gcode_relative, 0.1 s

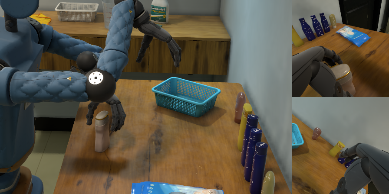R 595 -49 311, 0 0 -100, 100 0 0, 96, tips 17 -13 122, 29 106 124, 6 107 125, -18 107 121. L 421 -92 96, -16 -37 -91, -92 38 0, 75, tips 17 -1 123, 28 -92 124, 6 -92 125, -17 -93 121. Camera 541 -1513 843, 1 91 -41, 100 0 3

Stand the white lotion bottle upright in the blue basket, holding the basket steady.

T2 G91 G1 X0.0 Y0.1 Z-0.6
